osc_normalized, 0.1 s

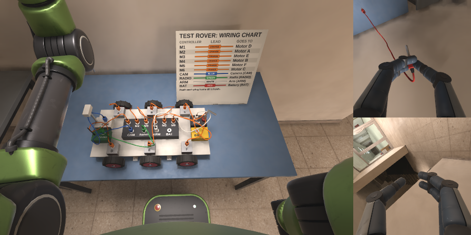R 107 -864 1208, 20 -87 -45, 39 49 -78, 26, tips 0 -22 146, 12 21 147, -12 21 147. L 620 396 1592, 61 38 -70, 16 80 57, 0, tips 0 10 145, 12 1 143, -12 -13 146. Base. Head -2 60. Camera 98 -8 1647, 50 -1 -87, -3 -100 0

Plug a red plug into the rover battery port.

[0.000, 0.000, 0.000, 0.000, 0.000, 0.000, 0.58, 0.000, 0.000, 0.000, 0.000, 0.000, 0.000, 0.000, 0.000, 0.000, 0.000, 0.000, 0.000, 0.000, 0.000, 0.000, 1.00, 0.000, 0.000, 0.000, 0.000, 0.000, 0.000, 0.000, 0.000, 0.000, -0.050, -0.087, -0.002, 0.000, 0.000]
